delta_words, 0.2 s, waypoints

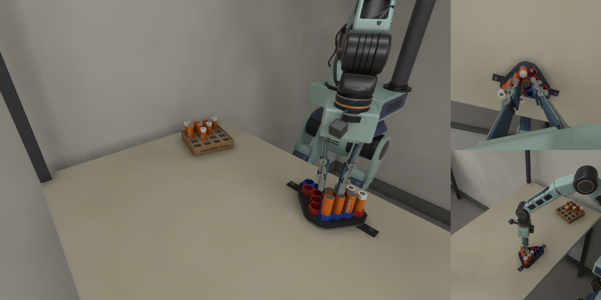R 242 360 480, 0 100 0, -94 0 34, 27. Base. Camera 462, 0 50 87, 100 0 0

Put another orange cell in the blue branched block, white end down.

R up 1 tipaway 0 open 5 B500500500
